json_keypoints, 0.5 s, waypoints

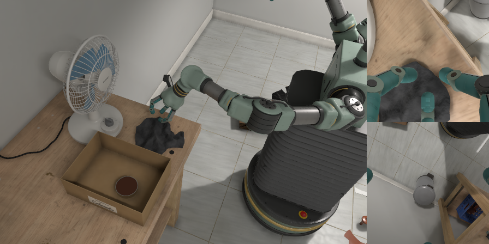R 501 -146 353, 0 0 -100, 0 100 0, 142, tips 0 -82 147, 71 41 147, -71 41 147. L 696 401 34, 47 16 -87, -14 -96 -25, 32, tips 0 25 147, 21 -12 146, -21 -12 146. Camera 344 1147 939, 21 -62 -75, -92 -38 6
{"right": {"points": [501.4, -146.2, 473.4, 501.1, -227.3, 353.5, 501.2, -65.2, 353.4], "thumb": [0.0, -81.8, 146.7], "index": [70.7, 40.8, 146.7], "middle": [-70.7, 40.8, 146.7]}, "left": {"points": [639.6, 381.6, 138.3, 692.2, 376.1, 27.5, 699.3, 426.1, 40.7], "thumb": [0.0, 24.6, 146.6], "index": [20.6, -12.1, 146.5], "middle": [-20.6, -11.9, 146.4]}}

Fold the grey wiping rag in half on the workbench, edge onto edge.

{"right": {"points": [501.5, -146.6, 473.2, 501.3, -227.6, 353.1, 501.4, -65.5, 353.3]}, "left": {"points": [642.3, 383.0, 128.5, 695.0, 377.1, 17.6, 702.2, 427.6, 31.0], "thumb": [0.0, 24.5, 146.6], "index": [21.0, -12.4, 146.6], "middle": [-21.1, -12.3, 146.3]}}
